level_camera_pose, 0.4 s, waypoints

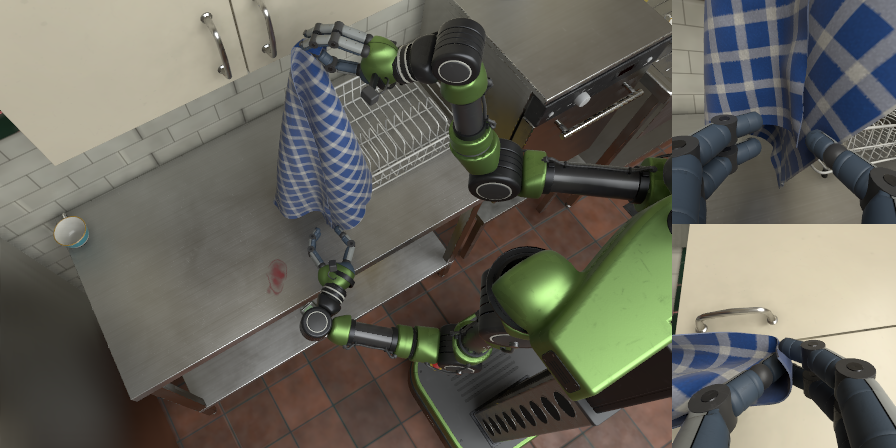R -56 689 627, -96 -14 25, 14 -99 -3, 0, tips 0 -4 146, 12 5 147, -12 5 148. L -52 1276 543, -19 0 98, 98 0 19, 34, tips 0 26 145, 12 -25 147, -12 -25 147. Camera 2360, -2 91 41, 100 3 0
R486672407404486525514401497000t500500500i500500500m500500500 L487819386481500598598500519034t500500500i500500500m500500500

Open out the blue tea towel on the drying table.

R486672407404485524514401497000t500523486i500481490m500481490 L487819386481500598598500519033
